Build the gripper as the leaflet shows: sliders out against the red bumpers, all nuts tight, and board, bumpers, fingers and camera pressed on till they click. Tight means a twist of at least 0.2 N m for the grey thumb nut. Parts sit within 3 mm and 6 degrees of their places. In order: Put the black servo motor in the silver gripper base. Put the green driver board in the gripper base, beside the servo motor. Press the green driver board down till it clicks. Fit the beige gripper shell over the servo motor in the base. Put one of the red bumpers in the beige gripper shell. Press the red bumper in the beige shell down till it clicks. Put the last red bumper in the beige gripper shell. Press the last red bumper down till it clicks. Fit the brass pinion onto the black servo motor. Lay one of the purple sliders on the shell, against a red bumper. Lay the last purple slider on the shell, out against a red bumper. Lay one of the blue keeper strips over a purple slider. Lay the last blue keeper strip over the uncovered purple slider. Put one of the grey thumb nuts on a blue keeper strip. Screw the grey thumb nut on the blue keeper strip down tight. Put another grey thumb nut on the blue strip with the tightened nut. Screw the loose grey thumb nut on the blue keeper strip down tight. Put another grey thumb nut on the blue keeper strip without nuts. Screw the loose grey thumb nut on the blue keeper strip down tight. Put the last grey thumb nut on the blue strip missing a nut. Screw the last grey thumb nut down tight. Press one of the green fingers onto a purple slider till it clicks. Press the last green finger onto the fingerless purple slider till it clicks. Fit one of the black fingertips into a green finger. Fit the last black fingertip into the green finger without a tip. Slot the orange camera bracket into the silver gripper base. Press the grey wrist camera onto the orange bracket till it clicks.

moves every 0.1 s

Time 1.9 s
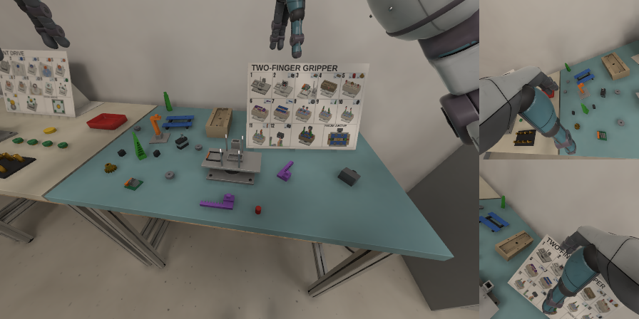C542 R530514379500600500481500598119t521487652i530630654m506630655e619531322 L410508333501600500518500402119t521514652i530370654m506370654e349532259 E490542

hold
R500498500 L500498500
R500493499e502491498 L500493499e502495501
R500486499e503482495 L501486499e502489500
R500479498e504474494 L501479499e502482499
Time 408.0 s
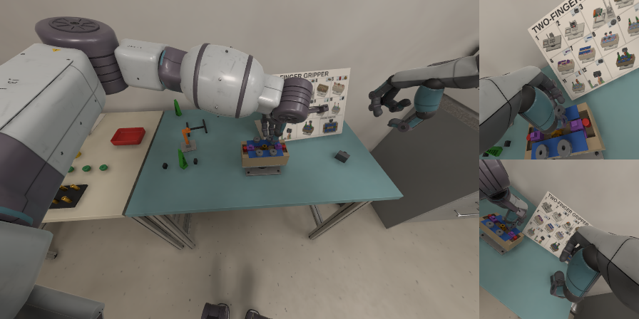C551 R595565338500600500473500596014t524534633i526582635m509554593e669532221 L530607368502600501527500404027t521466653i534419654m509419655e423531343 E511551

hold
hold
Lt500499500i500501500m500502500
Lt500496500i500504500m500505500
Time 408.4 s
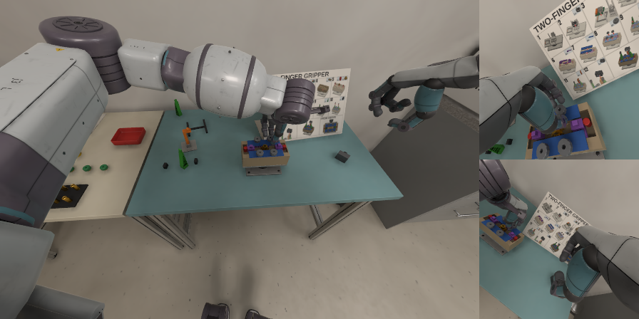C551 R595565338500600500473500596014t524534633i526582635m509554593e670532222 L530607368501600501527501404027t521466653i534419654m509419655e425530343 E511551

L500500501500501501500m500505500
L500500501500505501500t500496500i500505500m500506499
L499500500500523500500t500501500i500505500m500500499e476493495
L499500500499543500500t501493498i500503499m500504498
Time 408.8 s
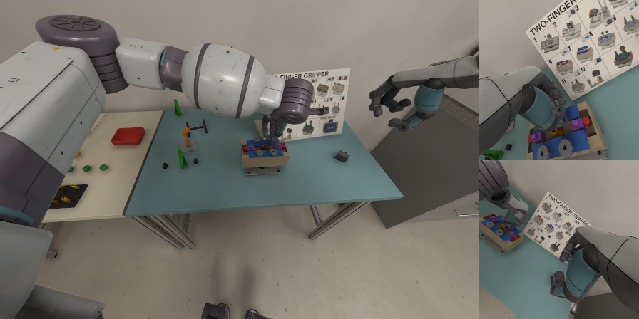C551 R595565338500600500473500596014t524534633i526582635m509554593e669532221 L530607368500600501515501401020t522464653i534424655m509423655e421529342 E511551

L498500499500553499500t501484496i499505498m500507497e445494485
L498500500500554499500t502475492i498509496m500511495
L498499500500549498500t502475492m500511496e456496484
L499500501499543498500t501476492i498511496m499512495e470488487
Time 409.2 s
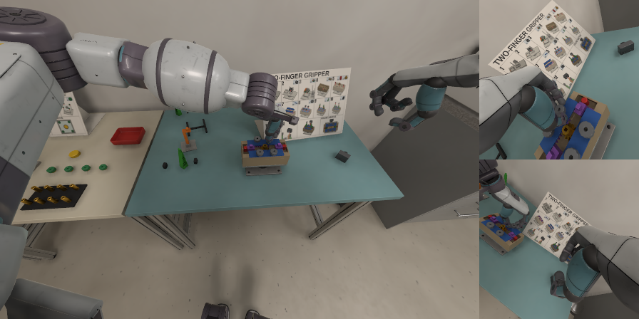C551 R595564337500600501473500596014t524534633i526582635m509554593e670532221 L530607367500600502446501416016t523461653i534424654m509424654e403526337 E511551

L499500501499539499500t500477493
L500499501499536499500t500478493m499512496e487487493
L500500501499532499500t500479493m500511496
L500500502499529499500
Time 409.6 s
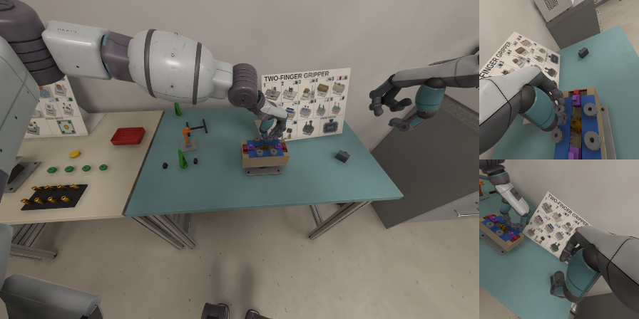C551 R595565338500600501473500596014t524534633i526582635m509554593e670532221 L530607368501600501412502452016t523460653i534424654m508424654e398521334 E511551

L500500501499528499500t499480493i498509497m500510496
L501500502499529499500t499481494e497528502
L500500502499530499500t498482494m500509496
L500500501499531499500i499508498
